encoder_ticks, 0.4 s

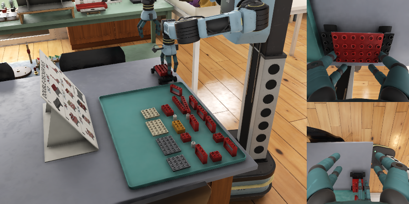R joints 65 61 -60 107 -99 101 30, 459 -282 920, 0 1 -100, -98 -21 0, 80, tips 19 -48 131, 19 48 131, -19 48 131, -19 -48 131. L joints 83 7 -103 94 -97 77 11, 379 -52 810, -1 0 -100, 22 -98 0, 85, tips 18 49 130, 19 -52 130, -19 -34 131, -19 34 131. Torso joints 653. Base. Camera 574 1417 1510, -6 -85 -52, -100 9 -3
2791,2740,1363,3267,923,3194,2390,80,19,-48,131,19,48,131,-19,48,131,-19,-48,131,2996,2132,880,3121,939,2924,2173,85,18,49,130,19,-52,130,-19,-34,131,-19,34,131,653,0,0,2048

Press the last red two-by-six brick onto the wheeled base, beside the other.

2791,2740,1363,3267,923,3194,2390,80,19,-48,131,19,49,131,-19,49,131,-19,-49,131,2995,2131,879,3119,939,2924,2173,89,18,53,131,19,-55,130,-19,-37,131,-19,37,131,653,0,0,2048
